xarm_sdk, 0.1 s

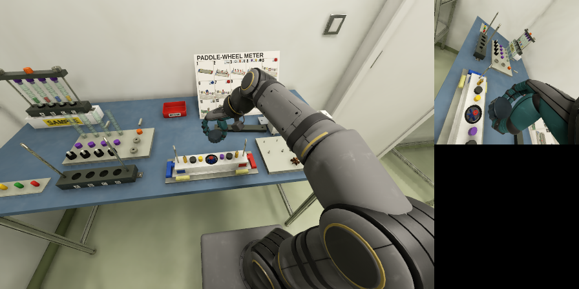R 399 109 165, 1 0 -100, 59 81 0, 40, tips 12 14 104, 20 67 105, 5 67 105. Base. Head -7 47. Camera 18 149 529, 68 -8 -73, -12 -99 0
arm.set_servo_cartesian([399.1, 109.4, 165.5, 180.0, 0.3, 143.9])
arm.set_gripper_position(424)
arm.move_thumb(11.7, 13.9, 104.2)
arm.move_index(19.8, 66.8, 105.4)
arm.move_middle(4.9, 66.6, 105.2)
base.move(0.0, 0.0, 0.0)
head.move(-6.8, 47.1)

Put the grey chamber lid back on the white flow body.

arm.set_servo_cartesian([391.1, 125.0, 119.3, 180.2, 0.2, 144.4])
arm.set_gripper_position(267)
arm.move_thumb(12.8, 32.8, 100.3)
arm.move_index(18.7, 56.2, 104.1)
arm.move_middle(4.9, 56.9, 103.1)
base.move(0.0, -0.1, 0.0)
